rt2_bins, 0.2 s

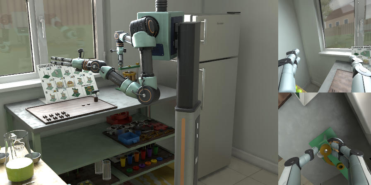R 579 -557 212, 0 0 -100, 45 -90 0, 33, tips 0 -25 146, 12 25 147, -12 25 147. L 548 250 373, 100 -2 8, -1 -98 -18, 126, tips 0 75 145, 12 -74 147, -12 -74 147. Base. Camera -517 1692 650, 37 -89 -26, -92 -38 -1

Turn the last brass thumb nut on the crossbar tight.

0 128 127 129 128 128 215 189 128 128 128 128 128 128 128 128 128 128 128 128 128 128 128 0 128 128 128 128 128 128 128 128 128 128 128 128
